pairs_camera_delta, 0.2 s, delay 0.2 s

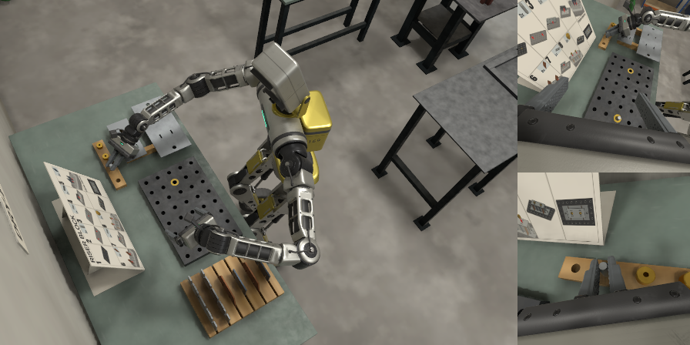R -587 -26 1846, -57 81 15, -77 -59 24, 15. L -244 161 1507, -61 -20 77, 72 -55 43, 110. Base. Camera 1658, 12 -50 -86

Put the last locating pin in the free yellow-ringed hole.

R: position x=+3 y=-12 z=-21 grip=-15 | base forward=+0 left=+0 turn_left=+0.0
